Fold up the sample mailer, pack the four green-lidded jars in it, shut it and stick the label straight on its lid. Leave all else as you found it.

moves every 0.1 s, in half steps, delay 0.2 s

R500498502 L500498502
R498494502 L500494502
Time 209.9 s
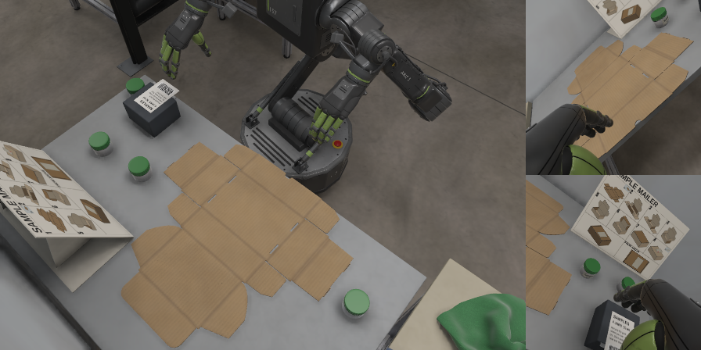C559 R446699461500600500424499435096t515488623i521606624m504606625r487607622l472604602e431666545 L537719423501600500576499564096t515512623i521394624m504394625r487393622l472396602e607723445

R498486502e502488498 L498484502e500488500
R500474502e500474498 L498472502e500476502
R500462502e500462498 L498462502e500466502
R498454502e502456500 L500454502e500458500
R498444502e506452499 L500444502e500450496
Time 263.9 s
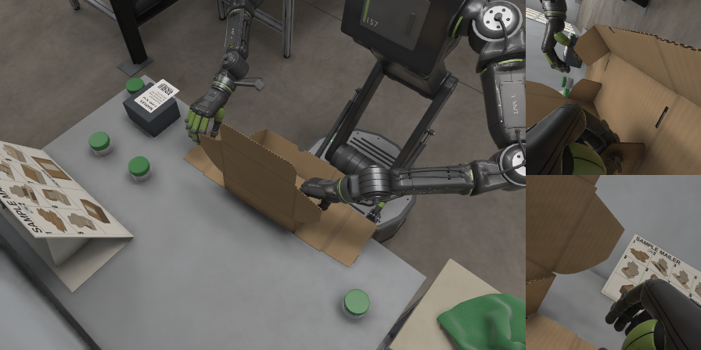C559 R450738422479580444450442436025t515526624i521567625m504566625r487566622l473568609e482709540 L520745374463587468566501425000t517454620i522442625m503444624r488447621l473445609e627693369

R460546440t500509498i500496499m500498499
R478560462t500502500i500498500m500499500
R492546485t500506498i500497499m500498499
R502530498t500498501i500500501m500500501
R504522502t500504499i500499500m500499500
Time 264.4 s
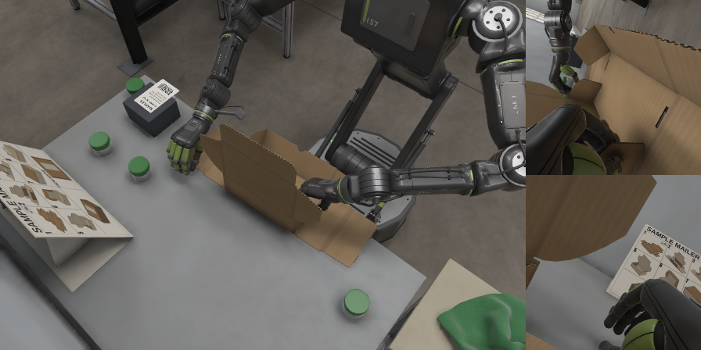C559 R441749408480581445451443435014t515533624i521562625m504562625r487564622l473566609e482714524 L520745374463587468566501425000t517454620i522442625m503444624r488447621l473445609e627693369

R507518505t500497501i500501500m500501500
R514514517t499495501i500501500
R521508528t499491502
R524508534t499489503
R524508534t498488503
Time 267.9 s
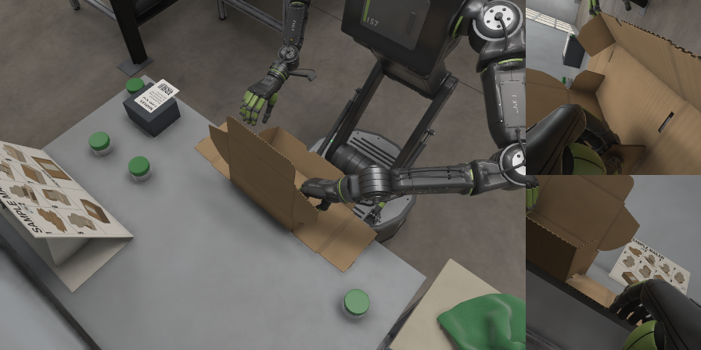C559 R490759457466573441452432444060t514510625i521585625m504585625r487585622l472587609e534721571 L520746374463587468566501425000t516455621i522443625m503444624r487445622l472446609e627693369

R498550462490512515500e493538448
R477542456489506513500e472534447
R465528457491500509500
R471494471496496498500
R484462486503496490500
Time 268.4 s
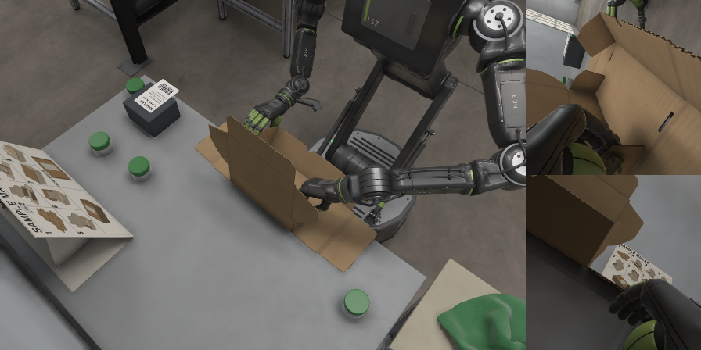C559 R487771447453562437456421456060t514510625i521585625m504585625r487585622l472587609e533731557 L520746374463587468566501425000t516455621i522443625m503444624r487445622l472446609e627693369

R495452492506496485500
R501452492506496481500t501499500r500501500e527498509
R505454491504496477500t501494500i500505500m500507500r500506500l501502500e491492513
R509458491503496474500t500498500i500501500m500505501r500501500l500503500e448482518
R513462487505498471500t500493500i500509500m500511500r500506500l500504499
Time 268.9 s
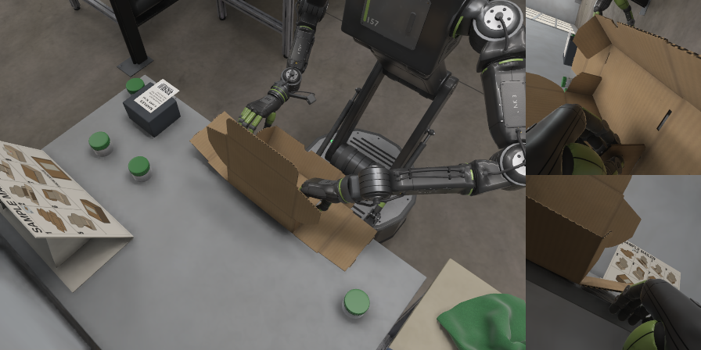C559 R487760445465570437447430452062t515508625i521584625m504585625r487586622l472588609e535731559 L520746374463587468566501425000t516455621i522443625m503445624r488446621l473447609e627693370

R516464482509500471500i500510500m500505500l500504498
R518462478509502471500i501512500m500503500
R518462476511504471500i501509499m500499500
R514472480510504479500
R507488489505500489500
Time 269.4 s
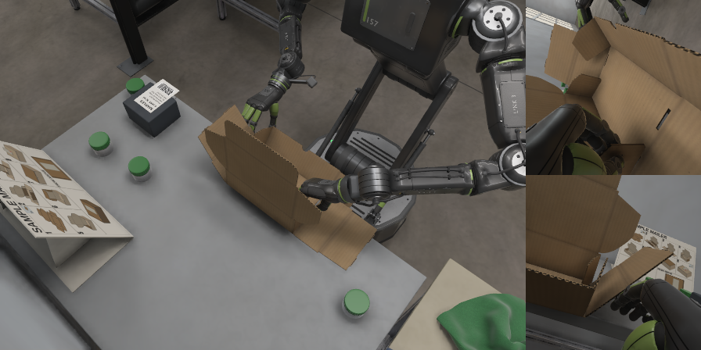C559 R492749441485580442430450449077t515501625i520594626m504593625r487592622l473590609e516726557 L520746374463587468567501425000t516455621i522443625m503445623r488447621l473447609e627693369

Ri502502499
R498498496500500500500
Ri502501499
R495490486505500493500i501500500
R491478473514498482500i501499500
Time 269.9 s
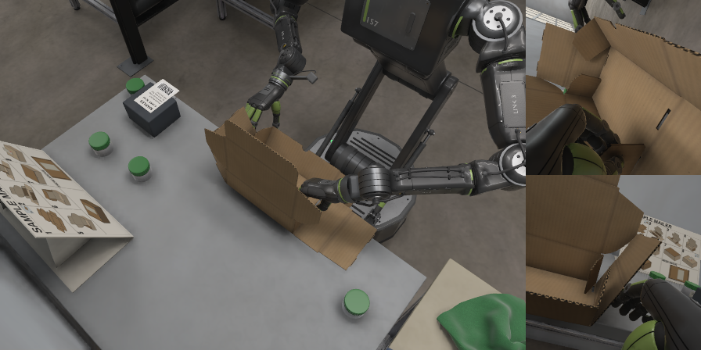C559 R493748440488582444427454449078t515501625i521595625m504593625r487592622l474590609e514726556 L520746374463587468567501425000t516455621i522443625m503445623r488447621l473447609e627693370

R490468465520496480500i500499500
R490466467520496482500i500499500
R500470478510498495500i500499500e466496459
R509474491497500514500 L508530499501500494500
R516478500489502527500
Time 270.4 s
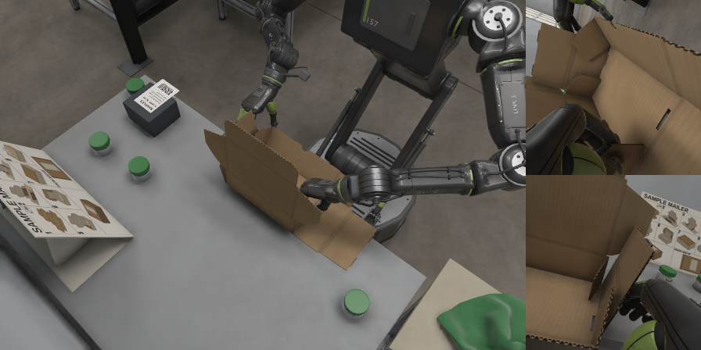C559 R491741433500589455423471443077t515501625i520593625m504593625r487592622l474590609e501725543 L520746374463587468567501425000t517455621i522443625m503445623r488447621l473447609e627693369

R518478502485504532500i502497501m500499500l499500500
R511480491487502533500t500504500i501494501m500495500r500496500l499499500
R501486474491502533500i501494501l499499500
R500490462493500533500t500504500i501496500m500495500r500496500l499499500
R504490459497496532500t501500500i501502500m501500500r500494500l499499499
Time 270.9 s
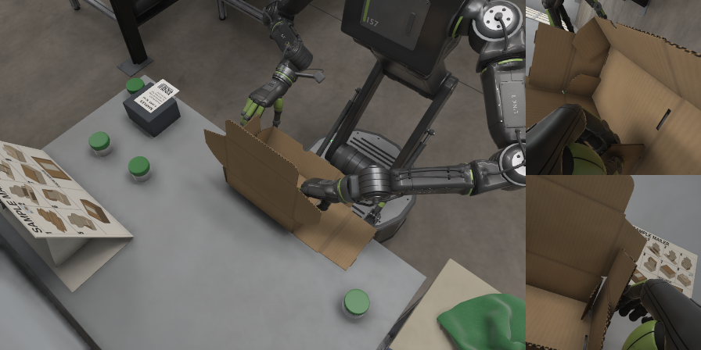C559 R493735432475581447433446449069t515504625i520586626m504589625r487589622l473586610e509731543 L520746374463587468567501425000t516455621i522443625m503445623r488447621l473447609e627693369

R512494459503488528500t501517500i502495500m500496500l499500499
R520498460508480523500t502533496i503487499m500492499l499502499
R520506464518478514500t503541492i503481498m500490498l499503498
R517512470524476503500t503526495i503486499m500495499l499503498e451480473
R512514477528476497500t502516495i502483497m500489499r500489500l499493498
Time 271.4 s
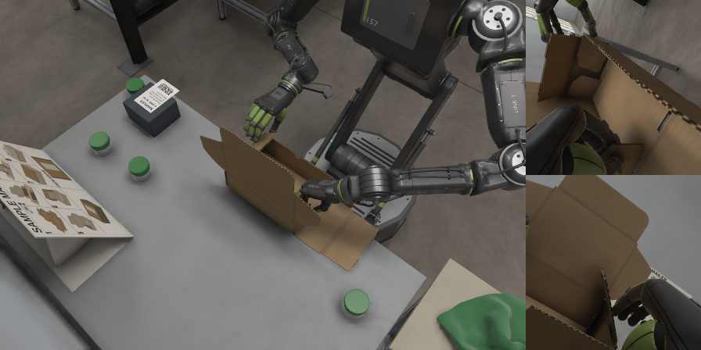C559 R494734423462576448452436440038t515527623i518579625m504580624r487584622l473582611e508732535 L520746374463587467567500426000t516455621i522443625m503446623r488448621l473447609e627693369

R506516481530478497500t502502500i501489499m500491500r500485500l499489498
R502518484530480499500t502496502i501494500m500494501l499489498
R499520488532482501500t503491502i501500500m500500501
R495522492532482501500t502493502
R493524495532484501500t501498501i500498500m500498501r500495500l500496500
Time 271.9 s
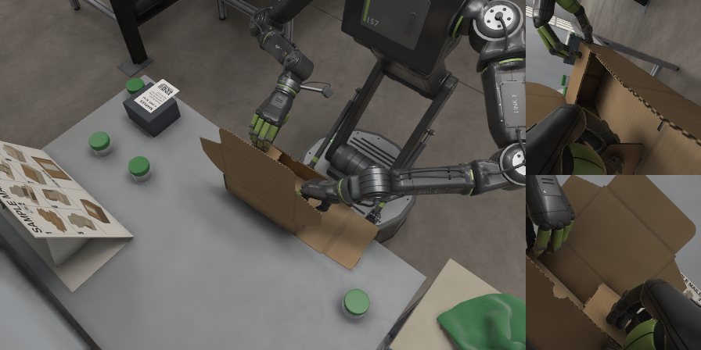C559 R496736420470588464466454418025t515529623i521568625m504571624r487569622l472570609e495726527 L521746373463587467567501426000t517455621i522443625m503446623r488448621l473447609e627693370

R494528499534484500500t500487501i500513501m500513502r500517500l500517500
R494532501534484500500t500484501i500515501m500516502r501514501l500517500
R496500496498502500500t500485500m500518501r501516501 L496502498500500500500
Rt500492500m500511501r501513499l501504499
Rm500507500r500507499
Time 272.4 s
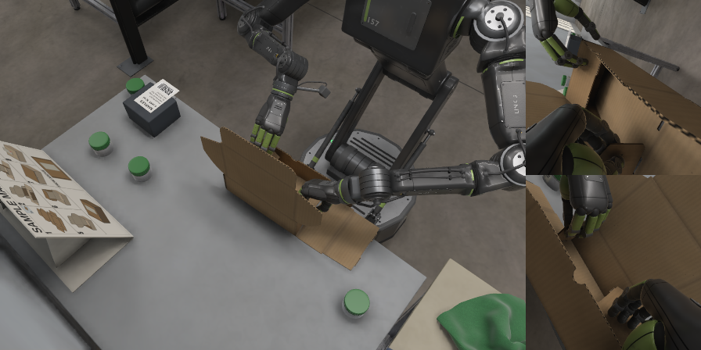C559 R496737419469592477476469408057t515512624i521583626m504585625r488582622l472585610e489722521 L520745373463587468567501426000t517455621i522442625m503445623r488448621l473447609e627693369

R500502504500500498500i500501500m500498500r500501500l500501500 Lr500504498
Rm500495500 L502504500
Rt500497500i500503500m500498500r499500500l500503500
R500506502510494501500i500504500l500501500 L502508502500500498500
R498514504523488504500t500501500i501500500m500498500r500499500 L504514502502500496500
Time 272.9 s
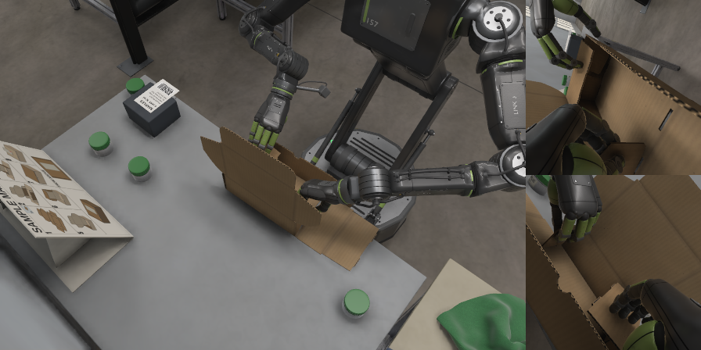C559 R496736419470592474474466409063t515508624i521586625m504587625r488587622l473588609e490722522 L520745373463587467567501426000t518455621i522442625m503445623r487448621l473447609e627693369

R498518504529484505500t500507500i500496500m500498500r500497500l500498500 L506520503
R500522504531482505500t500514499i500491500m501495500 L508524503502502496500
R501524506533482505500t501521498i499489500m501493500r500499500 L511530505501502494500
R499526506533482505500t500493500i500503500m501498500r500501500l500502500 L511534505
R493518509522480502500l500501500 L511536505
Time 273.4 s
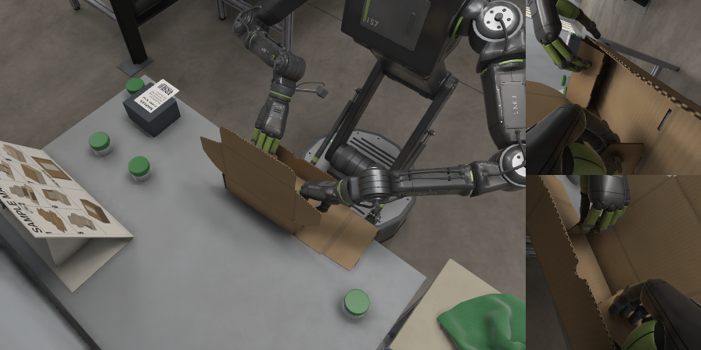C559 R496740420467594492490488401048t515520624i521579625m504586625r487587621l473587609e485717516 L520746373463587468567501425000t517455621i522442625m503445623r487448621l473447609e627693370

R487510511510478499500t499483501l500501500 L511536505503500492500
R486504516505474493500t500494500m500500501r500499501
R486502518507472489500t500499500
R485500514507470487500r501497501
R485500510507470487500m500496500r501495501
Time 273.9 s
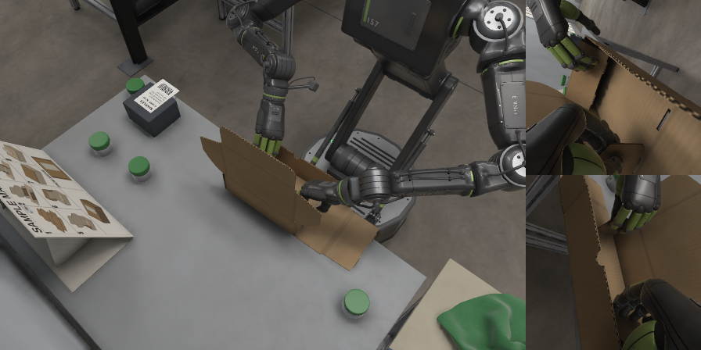C559 R494741423469595494513498401067t515506624i521586625m504590626r487590622l473589609e480711519 L520746373463587468567501426000t516454621i522442625m503445623r487448621l473447609e627693370

R483502506506472485500m500495500
R482504498506472485500m500494500r500495500
R481506494504472483500r500495500
R479506492504472483500m500495499
R481506488505472485500r500498500
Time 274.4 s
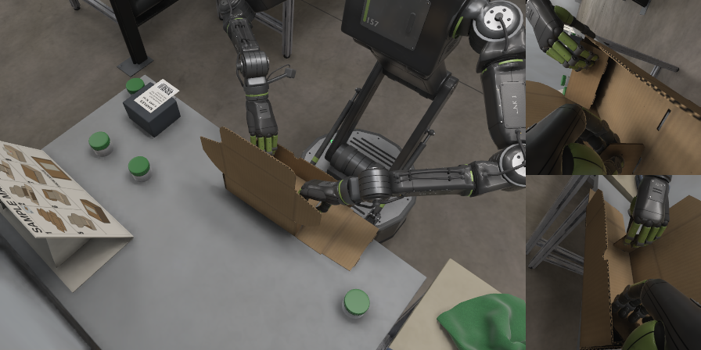C559 R491741423484598491541498409065t515507624i521586625m504586626r488586622l473589609e475705521 L520746373463587468567501426000t516455621i522442625m503445623r487448621l473447609e627693370

R482506482505472485500
R484506480503472486500r499500500
R486506477503472486500m499499500
R488506477502472484500m499500501r499501500
R488504477503472486500r500502500
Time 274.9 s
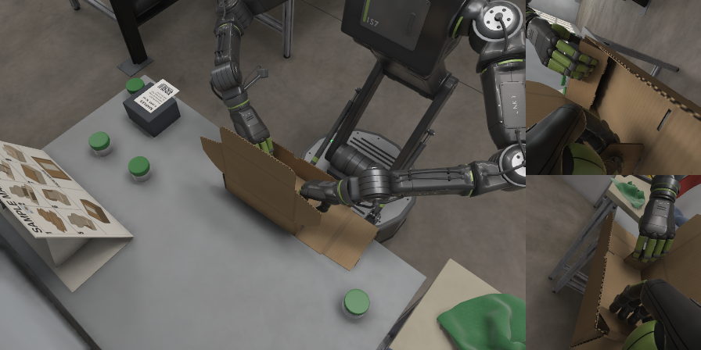C559 R488742418500600491564494424064t515507624i521586625m504584625r487585622l473589609e475704513 L520746373463587468567501426000t516454621i522442625m503445623r487448621l473447609e627693370

R492502485501482490500m500500501
R497500492
Rm500501500
hold
hold
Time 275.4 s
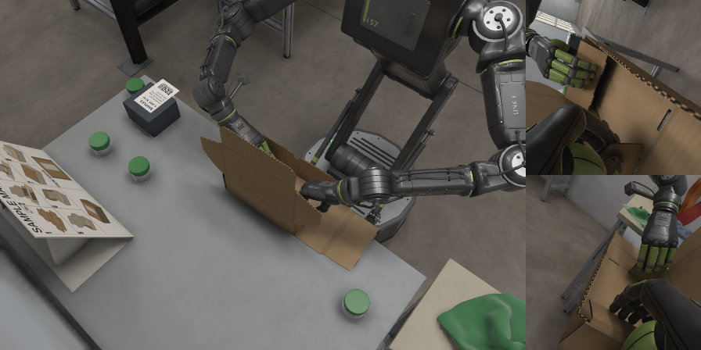C559 R486743415509599493573489433064t515507624i521586625m504585626r487586622l473589609e476704505 L520746373463587468567501426000t516454621i522442625m503445623r487448621l473447609e627693370

hold
hold
R502500500m500501500
hold
hold
R487506487502492504500t500504500i500497500r500497500l500497500
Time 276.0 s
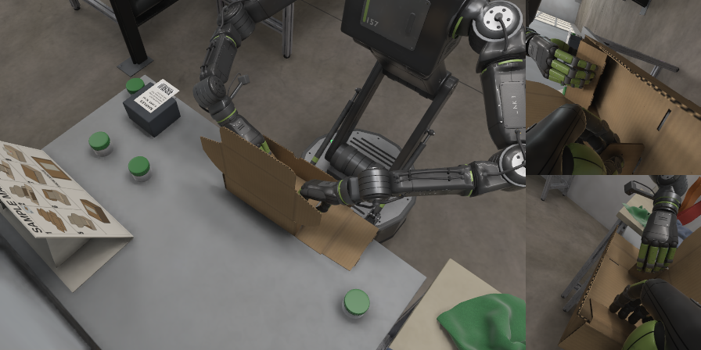C559 R487743415509599493573489433065t515507624i521586625m504587626r487586622l473589609e476704505 L520746373463587468567501426000t516454621i522442625m503445623r487448621l473447609e627693370

R475512474505486508500t500512500i500488500r500488500l500489500
R475512474507492507500t500512500i499500500l500489500
R478512486507498507500t500511500i500502500r500488500l500490500
R477510492505500508500t500510500r500500499l500489500
R479510494505500508500t500509500i500502500l500489500
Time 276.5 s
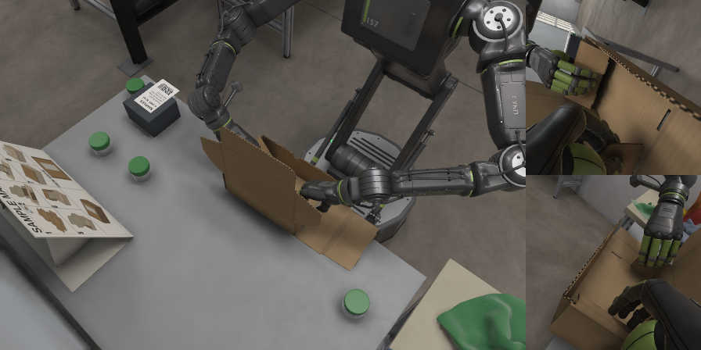C559 R482745411504600497578495438052t515519624i521584626m504587626r488578622l473577609e477702496 L520746373463587468567501426000t516454621i522442625m503445623r487448621l473447609e627693370

R484508498505502506500t500510500l500489500
R490506499t500501500i500499500m500499500r500501500l499512500
Rt500504499i500494500m500496500r500499500l498511500
Rm500495500r500499500l498508499
Rt500504499i500494500r500499500l499503499
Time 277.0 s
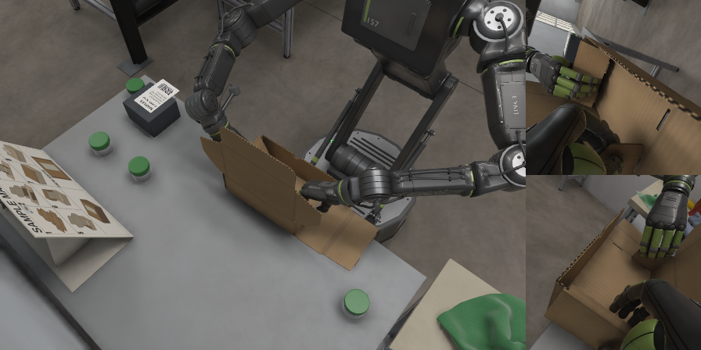C559 R479746410501600499578499438043t515528624i521585626m504586626r488582621l473579610e477701494 L520746373463587468567501425000t516454621i522442625m503445623r487448621l473447609e627693370

hold
Rt500502499l500499500
Rl500499500
Rm500497499
R496500502l500499500
R498496502
R496494502m500498500
R496492502
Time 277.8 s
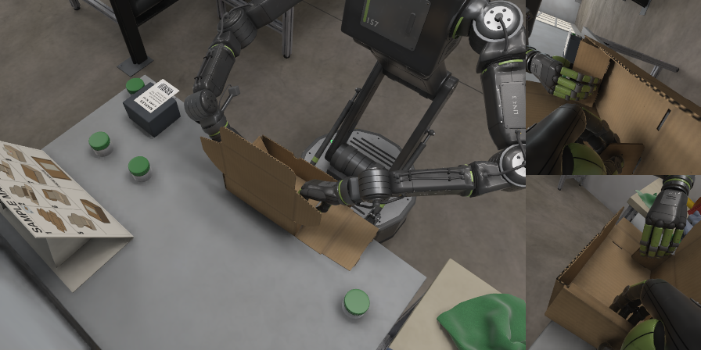C559 R479746410501600500578499437038t515531623i521584626m504584625r488582621l473580609e477701494 L520746373463587468567501426000t516454621i522442625m503445623r487448621l473447609e627693370

R496490502
R498490502
R498492500
R498492500
R500490500e494490503
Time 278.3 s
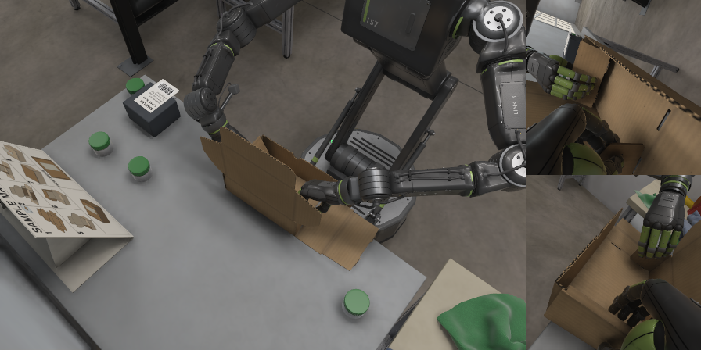C559 R479745410501600500578499437037t515532623i521583626m504584625r488581621l473580609e476700494 L520746373463587468567501426000t516454621i522442625m503445623r487448621l473447609e627693370

R500490502
hold
Ri500496500
Rt500501500
Rm500498500
hold
Rt500502500
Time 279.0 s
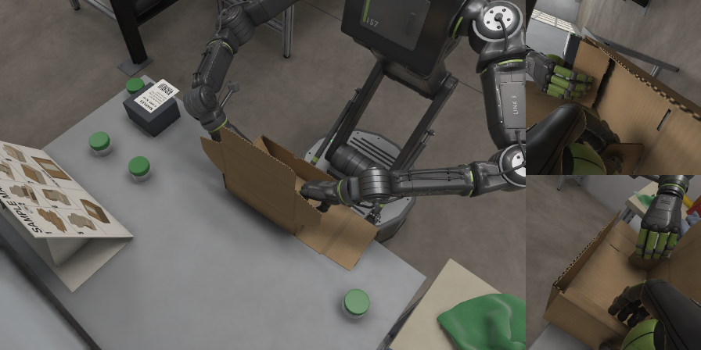C559 R479743410501600500578499437035t515532623i521581626m504582625r488581621l473580609e475699494 L520746373463587468567501426000t516454621i522442625m503445623r487448621l473447609e627693370

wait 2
Ri500496499
Rm500498499
Rt500502499
Rm500498500
R498498500t501503499
R498496500t501504499i500496500r500499500l500499500
R500494500
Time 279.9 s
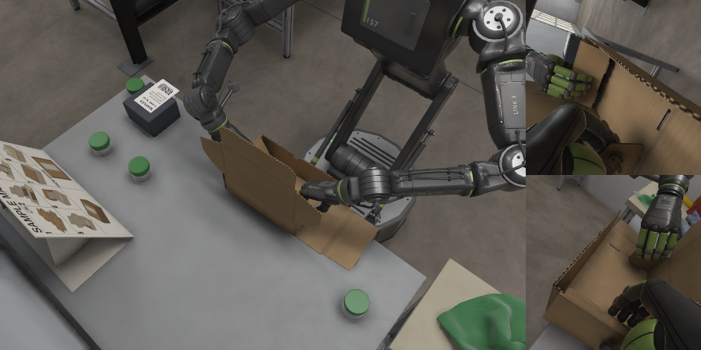C559 R479743410501600500578499437033t515533623i521580625m504581625r488581621l473580609e475698494 L520746373463587468567501426000t516454621i522442625m503445623r487448621l473447609e627693370

R500492500t500504499m500498499
Rt500505499i500495500r500499500l500499500
Rt500506499m500498500
Rt500508498i499494500m500498500r500499500
Rt501509497i499493499m500497500r500498500l500499500
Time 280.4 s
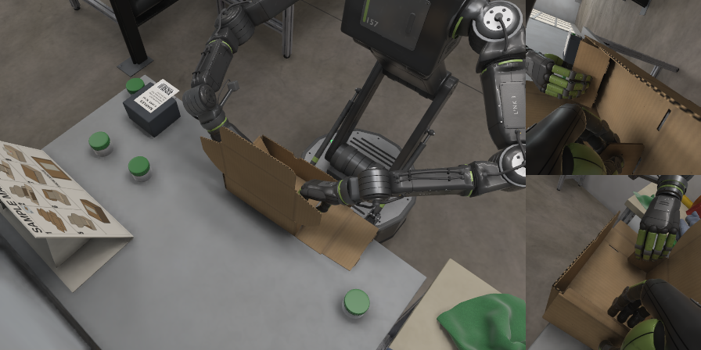C559 R479742410501600500578499437031t515534623i521579625m504580625r488580621l473579609e475698494 L520746373463587468567501426000t516454621i522442625m503445623r487448621l473447609e627693370

Rt501510497i500493499
Rt501511497i500492499m500497500l500499500
Rt501512496m500497499r500498500l500499500
Rt501513495i500492499m500496499
Rt501515495i500491499r500498500l500499500
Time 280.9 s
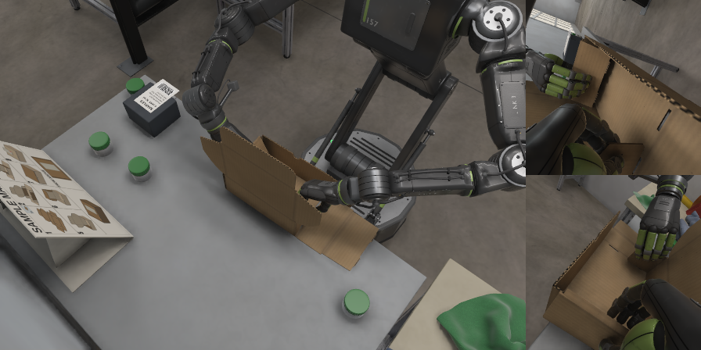C559 R479742410501600500578499437026t516536623i521576625m504578625r488578621l473578609e475698494 L520746373463587468567501426000t516454621i522442625m503445623r487448621l473447609e627693370

Rr500498500l500499500
Rt501516494i499491499m500497500r500498500
Rt501518493i499490498m500496500r500497500l500499500
Rt502519493i499489498l500498500
Rt502520492i500488498m500495499r500497500
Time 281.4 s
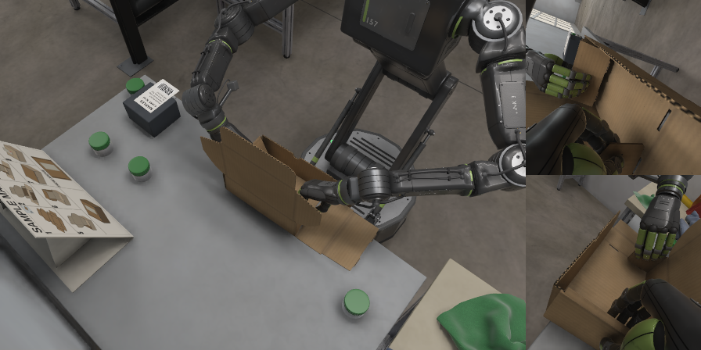C559 R478742410501600500578499437022t515537623i521574625m504575625r488574621l473576609e475698494 L520746373463587468567501426000t516454621i522442625m503445623r487448620l473447609e627693370

Rt502521492
Rt502522490i500488497m500495498r500497499l500498500
Rt502523490i500487497m500495499r500497499
Rt502524489i499486497m500495499r500497499
Rt503525488m500495499l500498500
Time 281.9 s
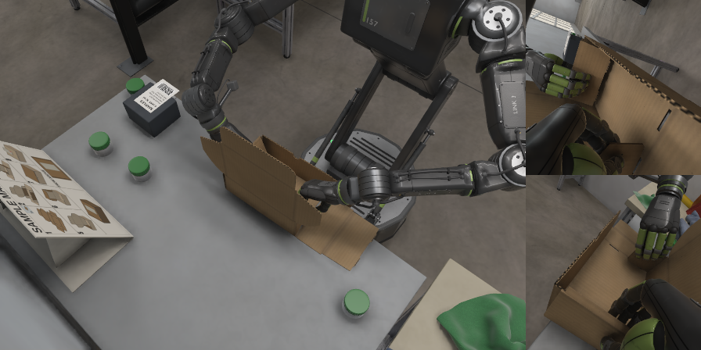C559 R478742410501600500578500437019t516539623i521573625m504573624r488572621l473574609e475698494 L520746373463587468567501426000t516454621i522442625m503445623r487448620l473447609e627693370

Rt503526488i499486497
Rt503527487m500495499r500497500
Rt503528486i500485496m501494499l500498500
Rt503529485
Ri500484495m500494498r500496499
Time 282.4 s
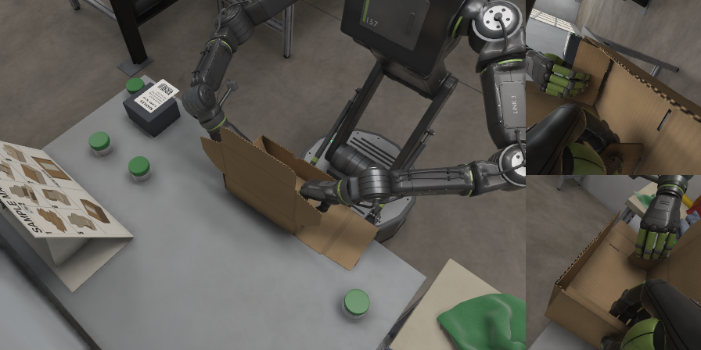C559 R478742411501600500578500437018t515539623i521572625m504573625r488572621l473571609e475698494 L520746373463587468567501426000t516454621i522442625m503445623r487448620l473447609e627693370

Rt503530484i499483495l499500500
Rt504531483m500493498
Rt504532482l500501500
Ri500482495r500496499l500501500
Rt504533481
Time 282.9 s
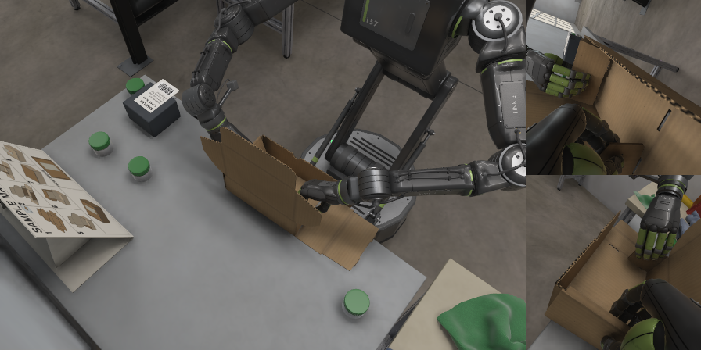C559 R478742411501600500578500437017t515540622i520571625m504572625r488571621l472571609e475698494 L520746373463587468567501426000t516454621i522442625m503445623r487448620l473447609e627693370

Rm500493498
Rl500499500
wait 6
R506496495496500496500
R506494495493500493500
R506492495493500491500
R504492496493500489500
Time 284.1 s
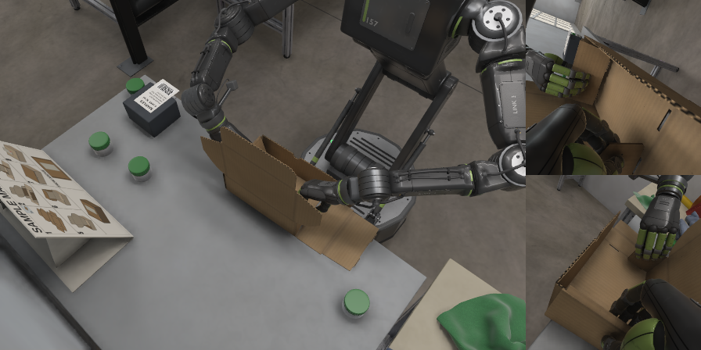C559 R478742411502600498578497437017t515540622i521571625m504572625r488571621l473570609e475699495 L520746373463587468567501426000t516454621i522442625m503445623r487449620l473447609e627693370

R504492496491500489500
R506492495491500491500
R506492495491500491500t503531483i499481495m501492498r500495499l500501500
R506492495493500491500
R506492495495500492500r501494499
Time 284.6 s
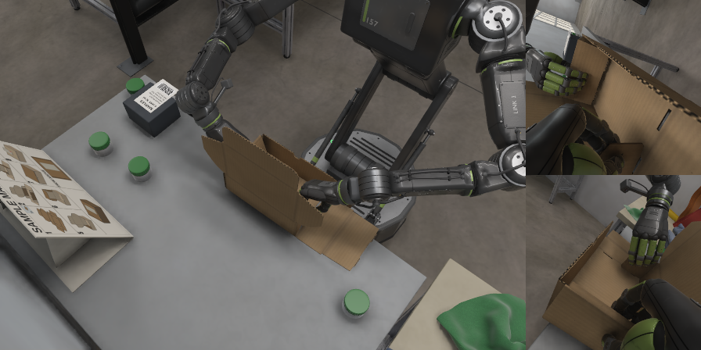C559 R478741411510599492577487438016t515541622i521572625m504572625r488572621l473570609e476700497 L520746373464587468567501426000t516455621i522442625m503446623r487449620l473447609e627693370

Rm500492497
Ri500481494l500499500
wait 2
L508522503502500496500
L504510502
L500502498504500496500
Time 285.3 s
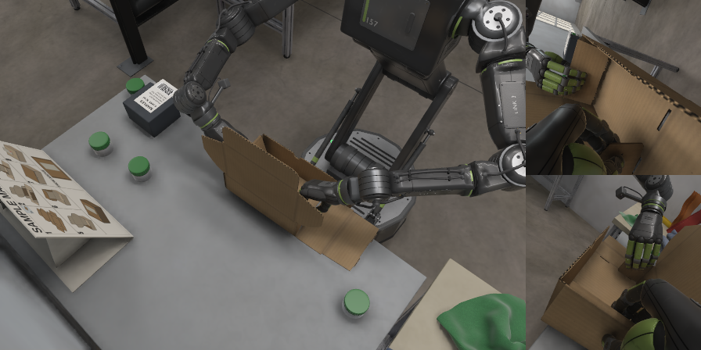C559 R478741411514599490577483438015t515541622i521571625m504572625r488571622l473570609e476701497 L520746373464588468567501426000t517455621i522442625m503446623r487449620l473447609e627693369

L498496496507500493500
L498492496511500491500
L496492496511502491500
L498494500
L500498502502500498500
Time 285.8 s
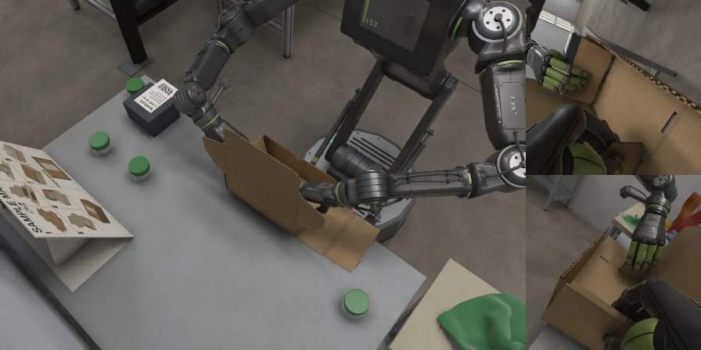C559 R478740410514598490577483438014t515542622i522571625m504572625r488571622l473570609e476701497 L520744372469591474567502426000t518455621i522442625m503446623r488450620l473447609e624692369

Lt502471483i497523490r501501500
Rt503529483r500493498l500501500
hold
L500500504
hold
Rt503528484l500499500
